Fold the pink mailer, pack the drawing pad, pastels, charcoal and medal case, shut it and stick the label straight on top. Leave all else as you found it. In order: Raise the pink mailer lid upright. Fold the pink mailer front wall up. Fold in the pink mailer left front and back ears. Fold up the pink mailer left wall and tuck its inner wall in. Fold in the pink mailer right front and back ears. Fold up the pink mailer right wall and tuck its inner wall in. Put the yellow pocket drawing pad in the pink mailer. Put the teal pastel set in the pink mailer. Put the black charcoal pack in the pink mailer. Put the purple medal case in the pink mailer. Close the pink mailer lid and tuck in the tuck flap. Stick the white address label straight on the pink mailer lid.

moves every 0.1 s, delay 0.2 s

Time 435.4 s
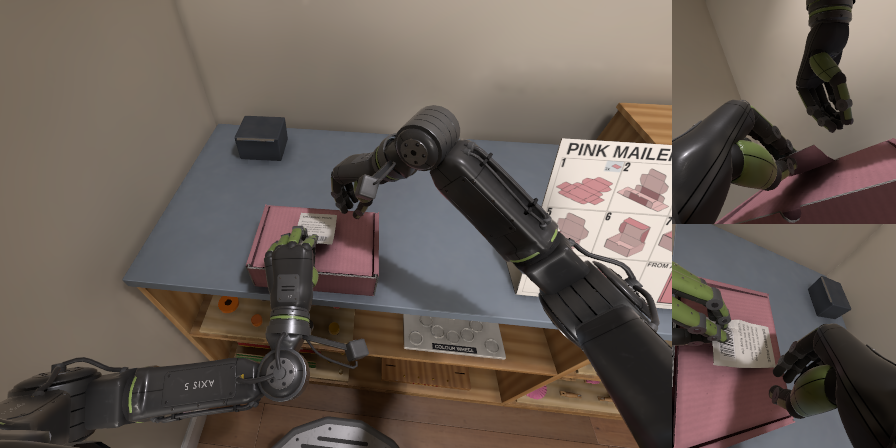C550 R508606347500600500423500564009t515535624i521559625m504559625r488559622l472561609e581589291 L490611331510540591511590459000t515461624i521451625m504448624r488455621l473451609e411613265 E506550

R475511502
R470514502
R470513502t500499500
R476513501
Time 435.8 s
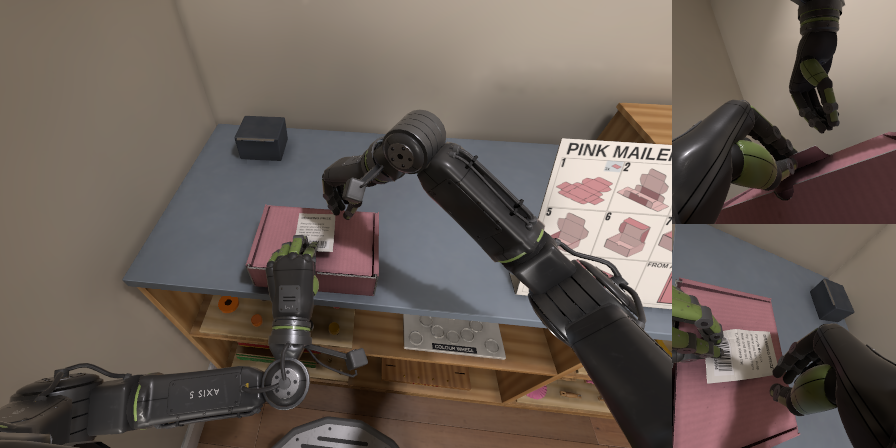C550 R503609348500600500423500564007t515536624i521558625m504558625r488559622l472561609e577589292 L490615331510537592511592462000t515461624i521451625m504448624r488454621l473451609e411614264 E506550

R483514501
R491512501
R497509500
R501509499
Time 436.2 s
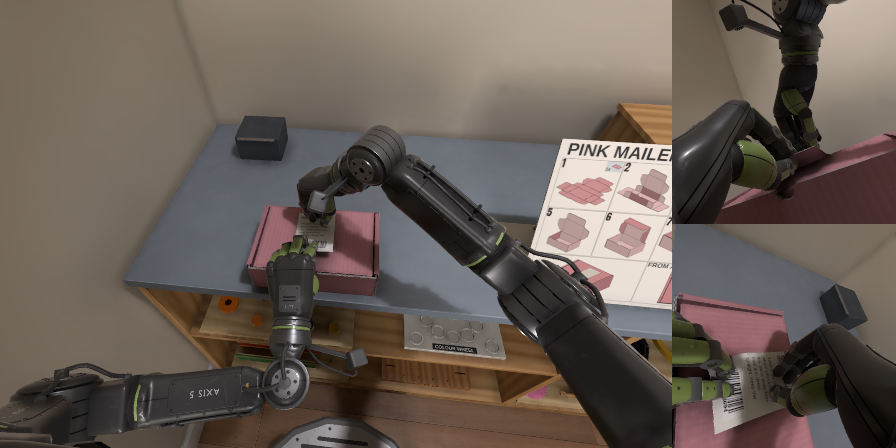C550 R492615349500600499423501564008t515535624i521559625m504558625r488559622l472561609e569591293 L490615331510537592511592462000t515461624i521451625m504448624r488454621l473451609e412614264 E506550

R502512499 Lt503489496i499508497r501502499
R502512499
Rt501500500
Lt502488495m500502499
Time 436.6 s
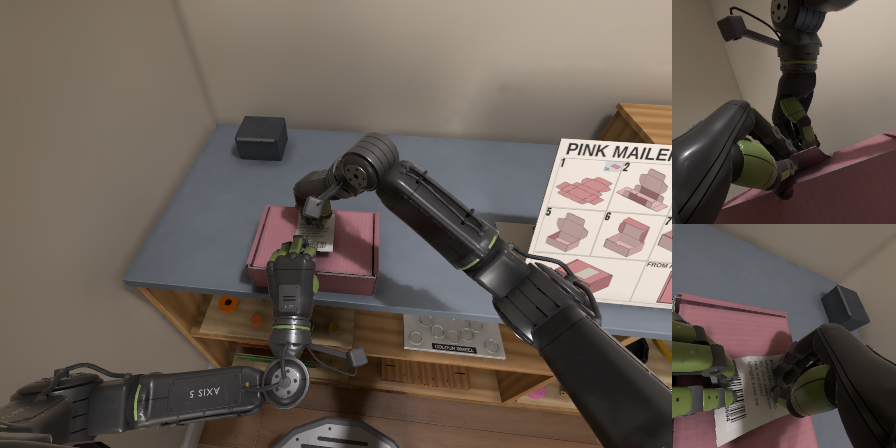C550 R491617350500600500423499564008t514535624i521559625m504558625r488559622l472561609e568592293 L489615331510537592511592462000t515461624i521451625m504448624r488454621l473451609e411614265 E506550

hold
Rt502499501 Lt502490497i499505498r500502499
L500496500t501497500i500502500m500501500r500501500
L500493501t500501500i500499500m500499500r500499500l500499500
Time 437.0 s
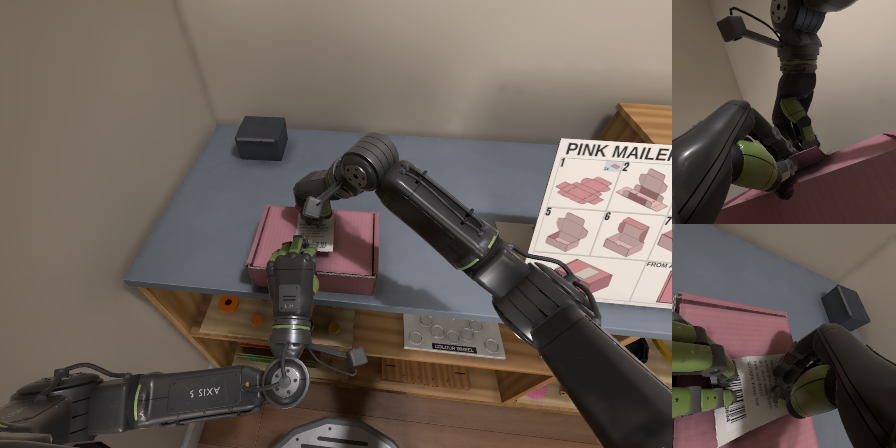C550 R491617350500600500423500564008t514535624i521559625m504558625r488559622l472561609e567592293 L489615331510537592511592462000t515462624i521452625m504449624r488454621l473451609e412614265 E506550

L500494501t500502500i500496501m500496500r500496500l500496500
R502510499 Lt500503499i500494501m500494500r499493501l500495500
R502503496500497500500 Lt500504499i500485502m500493501r500488500l500490500
R502496493500494500500m500501500 Lt500503499i500489501m500494502r500489500
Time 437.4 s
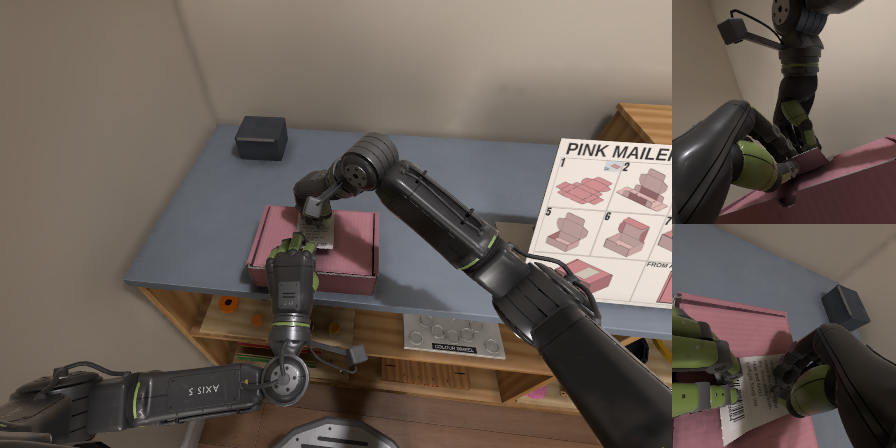C550 R491617350500600500423500564008t515535624i521558625m504558625r488559622l472561609e567592293 L489613332510537592511592462002t515466625i521451625m504448624r488452621l473449609e411614265 E506550

R501494485500491500500t502498501 Lt500502499i500495499m500496501l500494500
R500495479500490500500t500499500 Ll499495500
R500502484500494500500t499500500
R500508493
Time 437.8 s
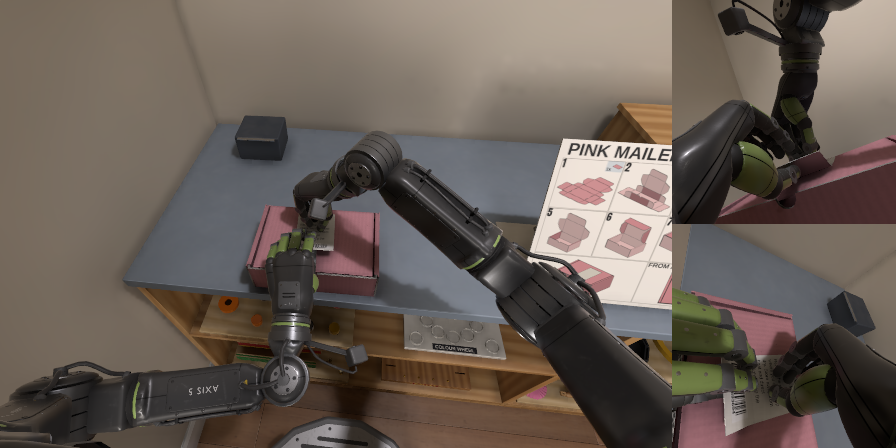C551 R491616346500600500418500558009t516535625i521558625m504559625r488559622l472561609e569592292 L490613331510537592511592462016t515471624i521439626m504440625r488440622l473439609e412614264 E506550

R500510498 Lt500499500
R501511499t499501499 Lt500498500
R501512499 L500499496
L500498492t501500500i500497500m500497500r500497500l500498500
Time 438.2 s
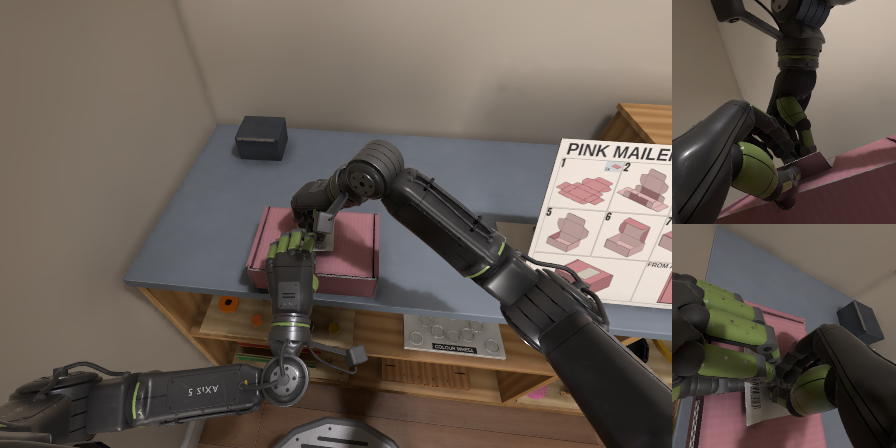C550 R490617343500600500415500553010t515534625i521558625m504559625r488559622l472561609e570593291 L489613331510537592511592462018t515472624i521439625m504439625r487439622l472436609e411614265 E506550

L499496487
Rt500504499i500499500 L498493483i500497500r500497500l500498500
Rt499508498i500498499m500499500 L499491480t501494498
Rt498513496i500496498m500498499 L500490480t501493498m500499500l500499500
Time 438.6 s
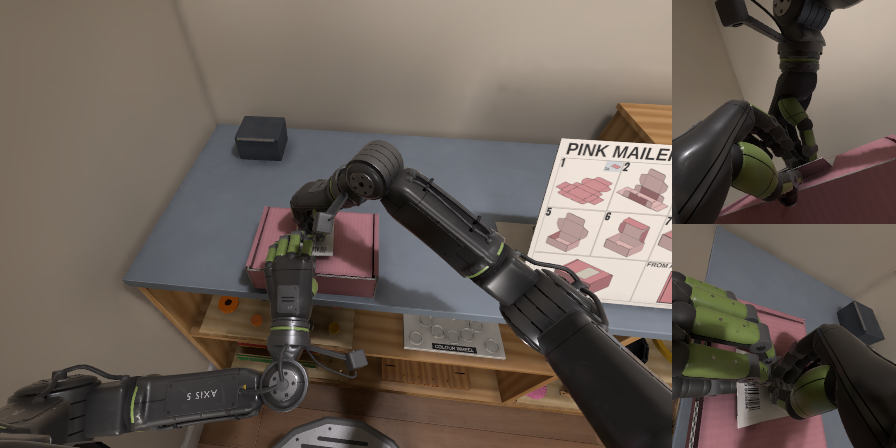C550 R490617342500600500415499553010t516533624i521557625m504558625r488559622l472561609e570594291 L489613329510537592511592462025t515477625i521437625m504437625r487437622l472434609e411614263 E506550

Rt497512497 L499491480t501491498e497500495
R504510501500500500500 L496490480500499500500t501496498i500494500m500494500r500494500l500494500
R504510501t497506498i500499500 L482484479501494500500
R504508500500501499500 L467479478501490499500t501497498i500494500m500494500r500494500l500494500
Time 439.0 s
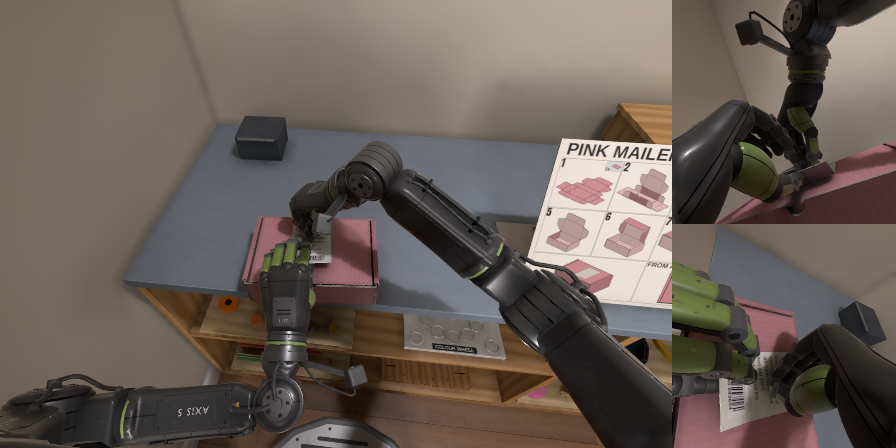C550 R490618342500600500415500553000t520542622i521553623m504554623r488559622l472561609e570594291 L488611323510537592511592462028t514479625i521436625m504436625r487435622l472433609e410614261 E506550

R503498497500504498500t497503499 L464480488500489500500t499495498i500496500m500496500r500496500l500496500
R502489491500507498500t497502500i499499501m500501501 L467483502499490500500t498497499i500495500m500495500r500495500l500495500
R499485478500509500500t497492503i500504502m500503502 L470488509498490500500t499502500e487490502
R498490468500509500500 L473489509499491500500t499502501
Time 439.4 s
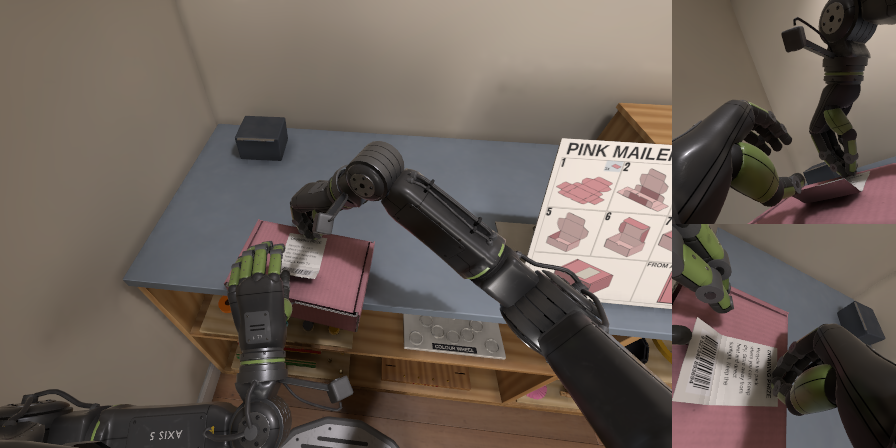C550 R490617342500600500416500554000t518543621i521555624m504556623r488559622l472561609e571594291 L477604316498536593516592465036t516479624i521428625m504429625r487428622l472426609e405613256 E506550

R498502476500506500500 L484492504
R499511491i500501500 L495497500500498501500
R500515498
R501514499
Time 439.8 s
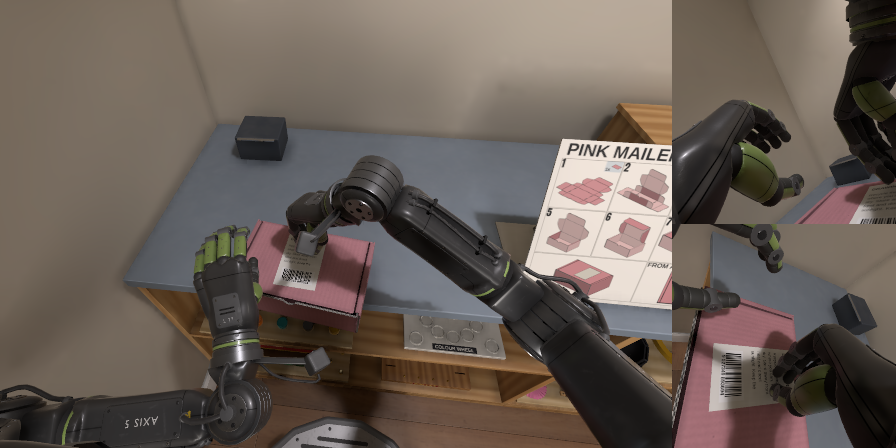C550 R489614332500600500423500564007t515536624i521558625m504558625r488559622l472561609e572597288 L465600320488537592520592465041t515481624i521425625m504425625r487424622l472422609e400609256 E506550

R502511498
R502507499
R502490502
R505472505t501493500i500505500m500506500r500505500l500505500
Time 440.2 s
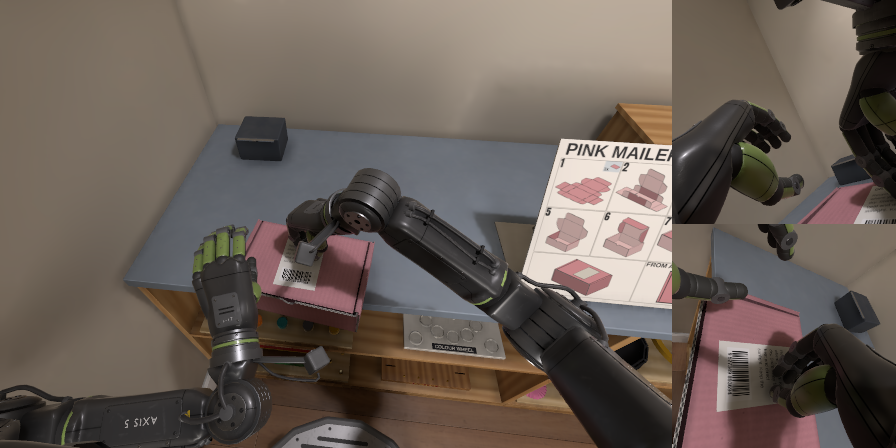C550 R489618332499600501423499564008t515536624i521559625m504558625r488559622l472561609e572599287 L465600320487537592519592466041t515481624i521425625m504425625r487424622l472422609e400609257 E506550

R521469503501502500500
R539479498500505500500t500495500i500505500m500505500r500505500l500505500
R548486497500506500500t500493500i500507500m500507500r500507500l500507500
R549488497500505500500
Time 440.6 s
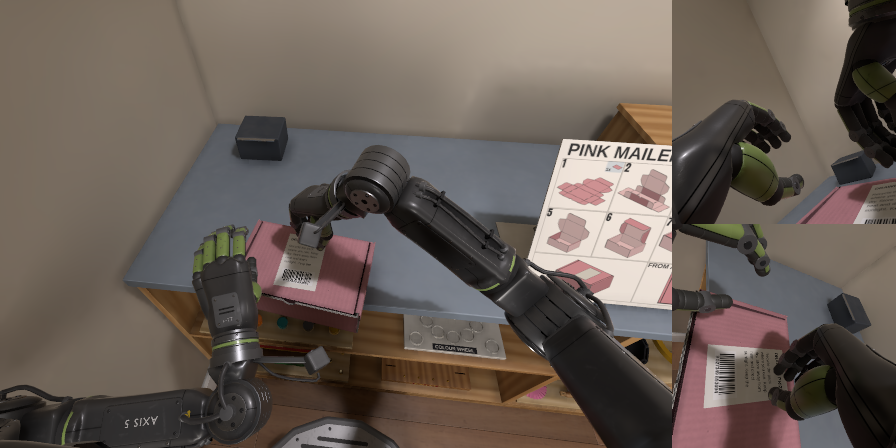C550 R493609332500600500424500565017t515531624i521562625m504563625r488563622l472565609e574595289 L465600320487538592520592465041t515481624i521425625m504425625r487424622l472422609e400609256 E506550

R548489498500505500500t500491500i500509500m500509500r500509500l500509500e537493487 L501499499
R548489498500506500500t500495500i500505500m500504500r500505500l500505500
R548488499500506500500t500490500i500510500m500509500r500510500l500510500
R545489499499505500500m500507500
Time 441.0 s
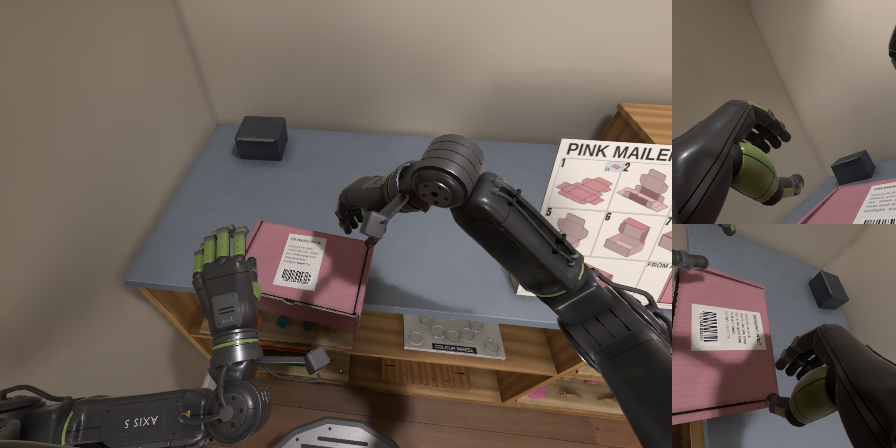C550 R514604332500600500430500571033t515523624i521570625m504571625r488571622l472573609e590593284 L465600320487537592519592465041t515481624i521425625m504425625r487424622l472422609e400609256 E506550

R527493499
R509497499500501499500
hold
hold
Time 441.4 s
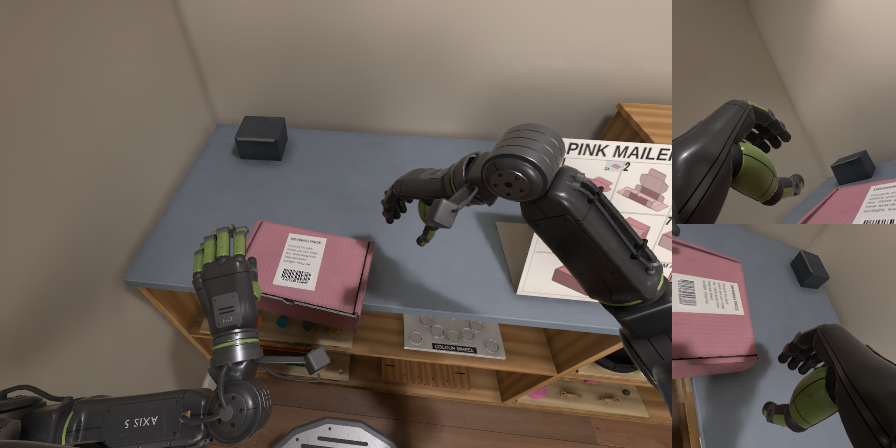C550 R531600332499600500435500576051t515514624i521580625m504580625r488580622l472583609e602590277 L465600320487537592519592465041t515481624i521425625m504425625r487424622l472422609e400609256 E506550

hold
hold
hold
L500499500
hold
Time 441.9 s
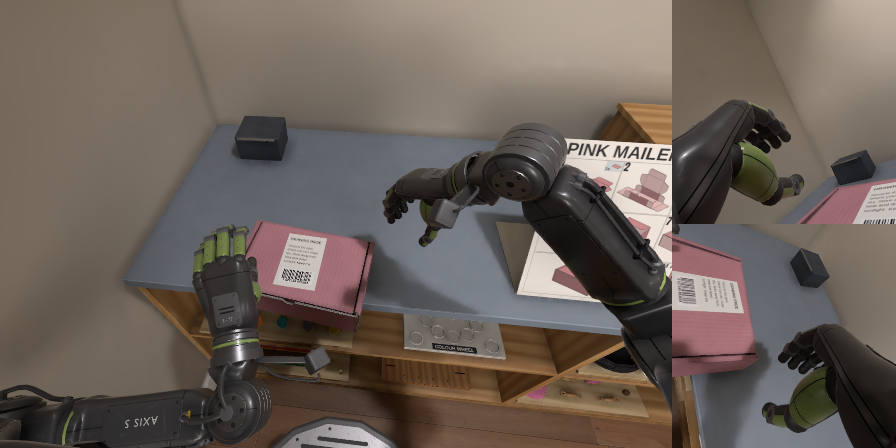C550 R532600331500600500436500576052t515514624i521580625m504580625r488581622l472583609e602590277 L465600320487537592519592465041t515481624i521425625m504425625r487424622l472422609e400609256 E506550

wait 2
R485501486504504503500t500495500i500505500m500505500r500505500l501503500 L500491516494500495500t500503500i500497500m500497500r500498500l500497500
R469502473508508505500l501505500 L500482533488500490500t500505500i500495500m500495500r500495500l500495500
R464503469509509506500t500491500i500508500m500509500r500509500l501505500 L501478541486500488500t500505500e512496531
R464504470509510506500t500495500i500504500m500504500r500504500l500504499 L502477544486500488500t500505500i500495500m500495500r500495500l500495500e514494536
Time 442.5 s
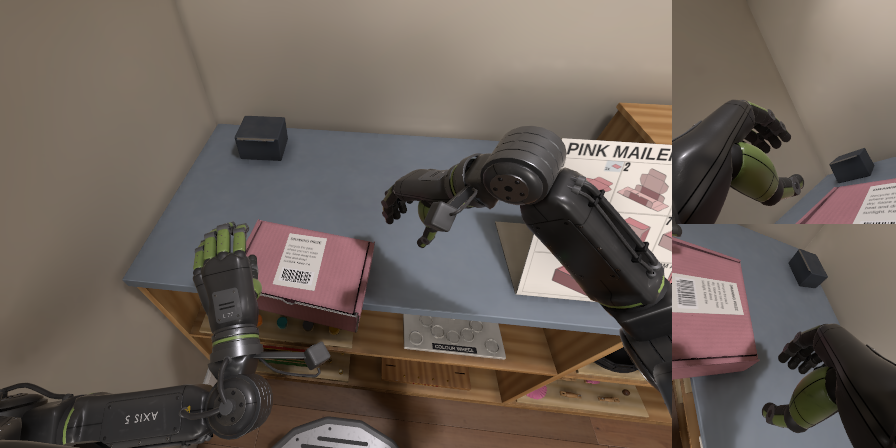C550 R529600329498600503438497578054t515512624i521582625m504581625r488582622l472584609e601591277 L465599323488541590522590462043t515482624i521424625m504424625r487424622l472422609e400609258 E506550

R464505473509509506500t500491500i500509500m500509500r500509500l500508497 L501477539486500489500t500504500e515493533
R463506476509507506500t500495500i500505500m500505500r500505500l500505498 L500477530486500489500t500505500i500495500m500495500r500495500l500496500e514493529
R461509480511505506500t500490500i500510500m500510500r500510500l499510496 L499477520486500488500l500497500e514492526
R460512482512503507500t500494500i500505500m500505500r500505500l499507497 L499478513487500489500e514493524
